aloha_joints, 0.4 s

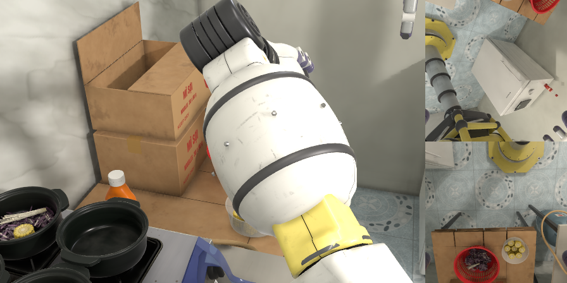R joints 140 14 -93 89 -42 99 141, 467 0 640, 0 0 -100, -45 89 0, 202, tips 29 -117 235, 29 116 235, -29 116 235, -29 -116 235. L joints 30 100 1 111 -30 90 -11, 427 488 565, 7 -70 -71, 71 -47 53, 202, tips 29 117 235, 29 -117 234, -29 -117 234, -29 117 234. Torso joints 532. Camera -47 1164 1039, 63 -57 -53, -70 -72 -5
[0.532, 1.748, 0.022, 1.935, -0.529, 1.574, -0.191, 1.00, 0.029, 0.117, 0.235, 0.029, -0.117, 0.234, -0.029, -0.117, 0.234, -0.029, 0.117, 0.234, 2.438, 0.249, -1.618, 1.560, -0.730, 1.735, 2.469, 1.00, 0.029, -0.117, 0.235, 0.029, 0.116, 0.235, -0.029, 0.116, 0.235, -0.029, -0.116, 0.235, 0.532]

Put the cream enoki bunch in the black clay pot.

[0.608, 1.609, -0.108, 1.924, -0.507, 1.519, -0.149, 1.00, 0.029, 0.117, 0.235, 0.029, -0.117, 0.234, -0.029, -0.117, 0.234, -0.029, 0.117, 0.234, 2.437, 0.249, -1.619, 1.561, -0.730, 1.734, 2.470, 1.00, 0.029, -0.117, 0.235, 0.029, 0.116, 0.235, -0.029, 0.116, 0.235, -0.029, -0.116, 0.235, 0.533]
